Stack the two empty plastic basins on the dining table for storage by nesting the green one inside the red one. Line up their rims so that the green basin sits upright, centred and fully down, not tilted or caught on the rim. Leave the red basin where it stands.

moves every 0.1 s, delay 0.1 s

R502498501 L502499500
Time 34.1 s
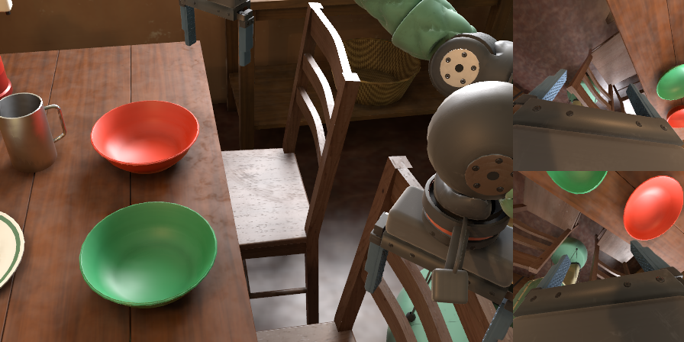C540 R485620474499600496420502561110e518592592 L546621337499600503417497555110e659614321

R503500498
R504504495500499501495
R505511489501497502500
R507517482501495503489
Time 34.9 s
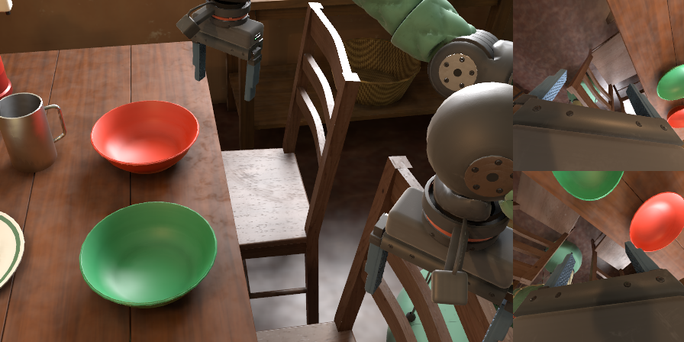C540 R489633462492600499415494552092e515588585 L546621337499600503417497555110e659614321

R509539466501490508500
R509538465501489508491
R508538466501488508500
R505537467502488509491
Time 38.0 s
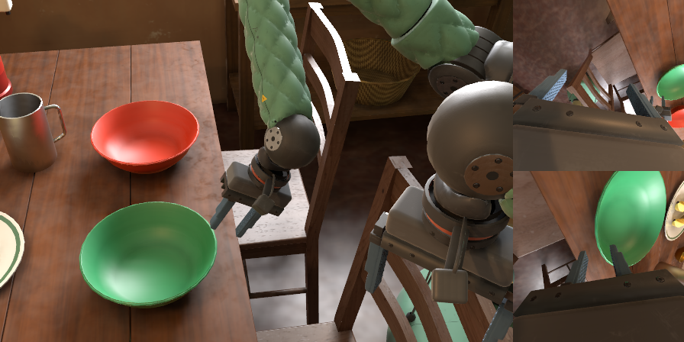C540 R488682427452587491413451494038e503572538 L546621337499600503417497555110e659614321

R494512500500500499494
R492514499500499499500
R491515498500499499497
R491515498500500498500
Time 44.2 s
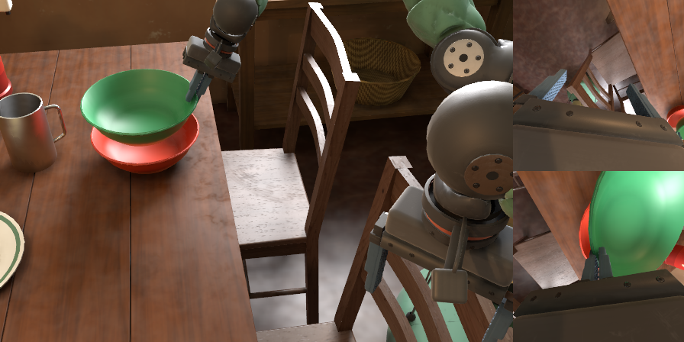C540 R466668510457589488410456494004e555576612 L546621337499600503417497555110e659614321

R500517518
R501519510
R501518504
R501515502
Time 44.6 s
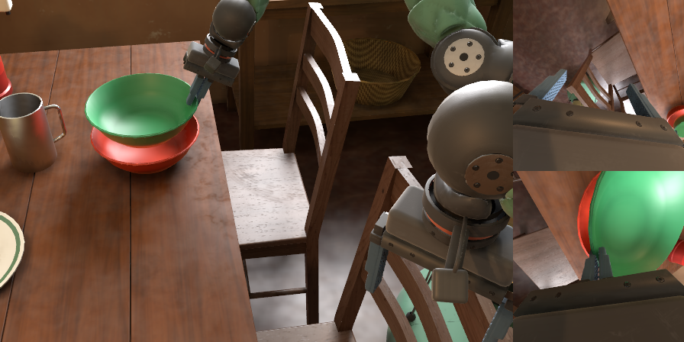C540 R465676517457590488410456494004e558576614 L546621337499600503417497555110e659614321

R501510501
R501505501
R501501500499500501500
hold
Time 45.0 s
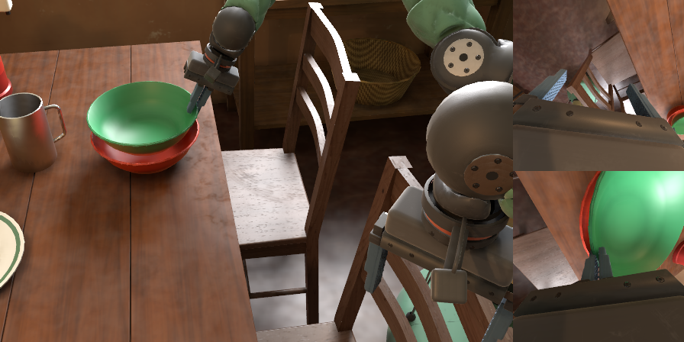C540 R465681517457590488410456494004e555578613 L546621337499600503417497555110e659614321

hold
R501498501500500500500
hold
hold
R501499500
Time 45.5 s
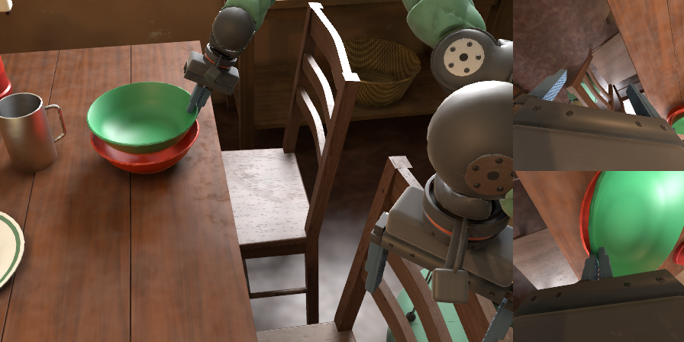C540 R465681517457590488410457494004e555578614 L546621337499600503417497555110e659614321

R501500500
R501502500500500500500
R501504500500500499500
R501505501
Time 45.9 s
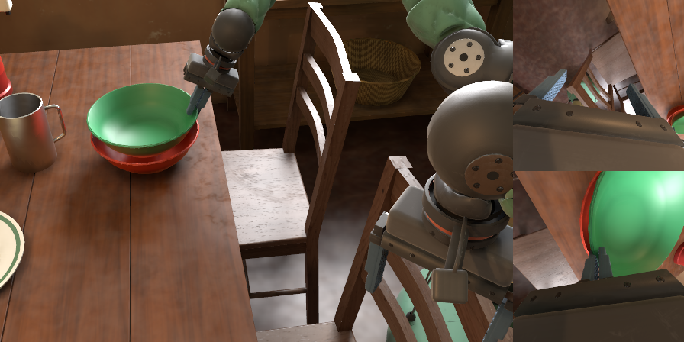C540 R465682517458590488410457494004e555578613 L546621337499600503417497555110e659614321

R501506501500500499500
R501506501
R501505500501500499500
R502503500
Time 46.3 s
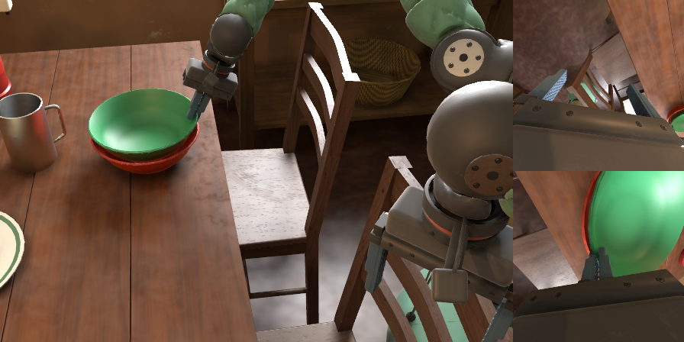C540 R465686517460591488409459494004e553579613 L546621337499600503417497555110e659614321

R502501501
hold
hold
hold
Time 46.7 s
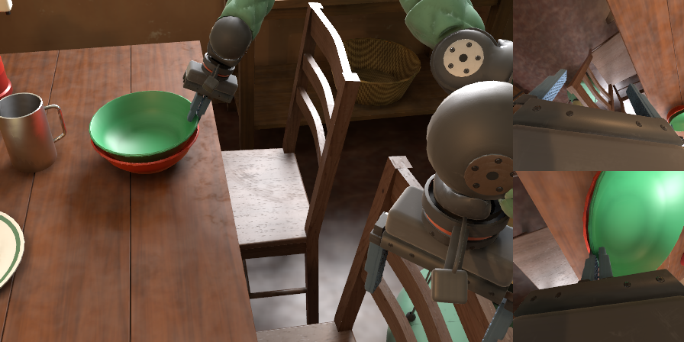C540 R465687517460591489409459494004e552579612 L546621337499600503417497555110e659614321

hold
R501498500500500500515
R501498500500500500510
hold
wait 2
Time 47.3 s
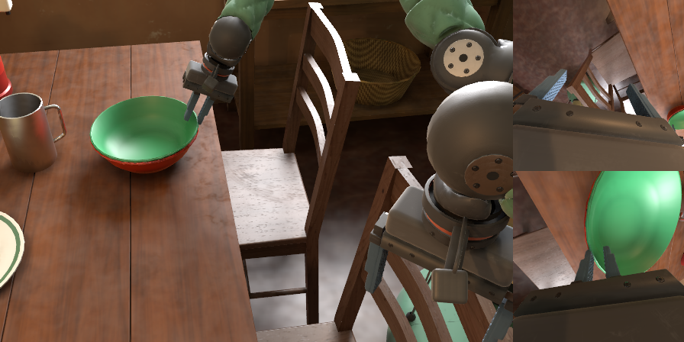C540 R465687517460591489409460494018e552579612 L546621337499600503417497555110e659614321

hold
R501498500500500500510
hold
hold
hold
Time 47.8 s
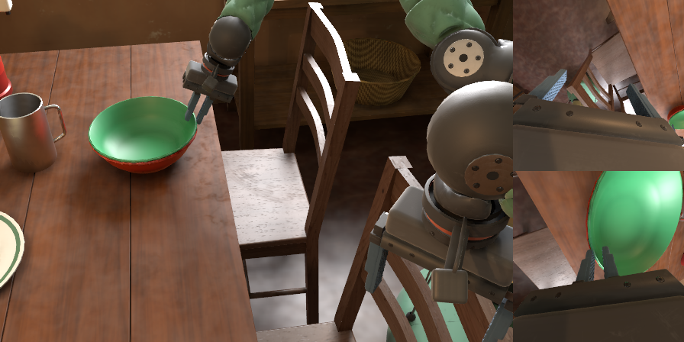C540 R465687517461591489409460494024e552579612 L546621337499600503417497555110e659614321

hold
hold
R501499500500500500512
hold
hold
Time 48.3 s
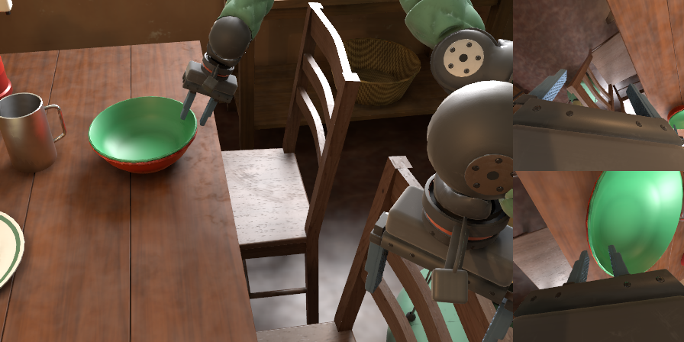C540 R465687517461591489409460494036e551579612 L546621337499600503417497555110e659614321

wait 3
R503495501
R504492501500500501504
R506488501
R507484501500500500521
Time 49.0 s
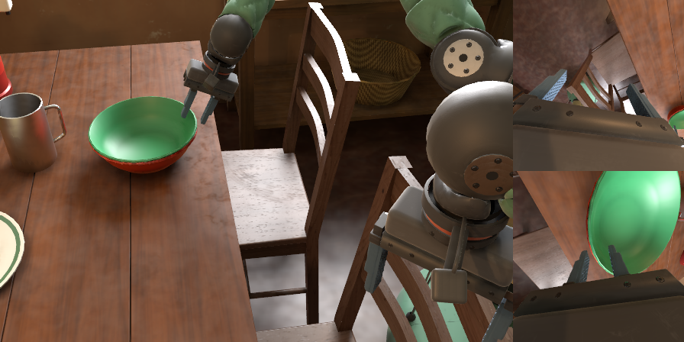C540 R466685517460591489409459494040e553579612 L546621337499600503417497555110e659614321

R508479502
R508474503500500500519
R508469502
R508466502500500500520
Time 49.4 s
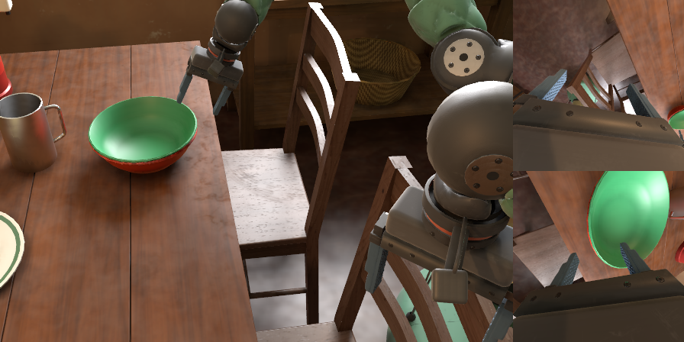C540 R469677518460591489409459494076e558576614 L546621337499600503417497555110e659614321

R508464502e513497504
R507463502500500500514e509510511
R506463502e502527519
R504465501e498526517
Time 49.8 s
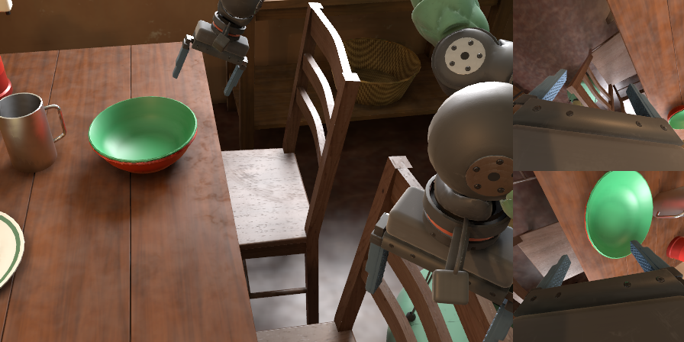C540 R471662519460591489409459494110e566575617 L546621337499600503417497555110e659614321

R503467501
R502471500500500500500
R502477500e496505501
R502484500e492511504
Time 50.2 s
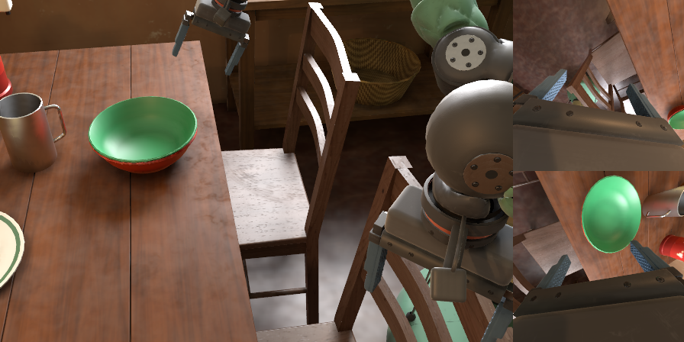C540 R472650519460591489409460494110e569581622 L546621337499600503417497555110e659614321

R501492501e491510502
R501497501
hold
hold
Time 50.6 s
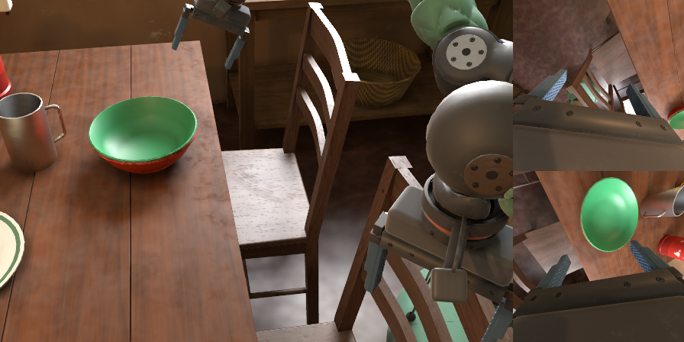C540 R472647519460591489409460494110e569584623 L546621337499600503417497555110e659614321

hold
hold
hold
hold
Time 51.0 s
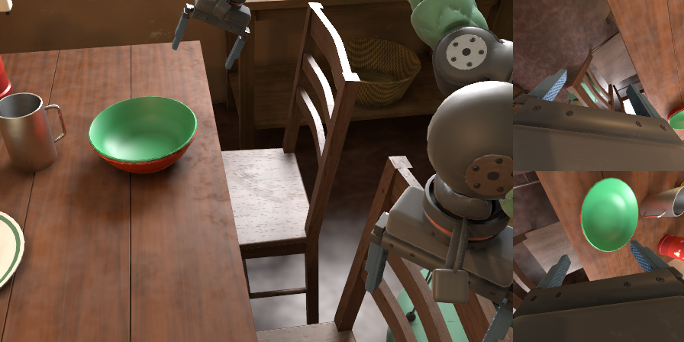C540 R472647519460591489409460494110e569584623 L546621337499600503417497555110e659614321

hold
hold
hold
hold
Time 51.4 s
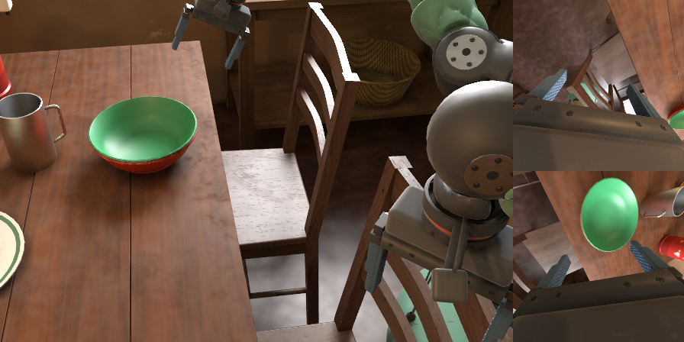C540 R472647519460591489409460494110e569584623 L546621337499600503417497555110e659614321

done
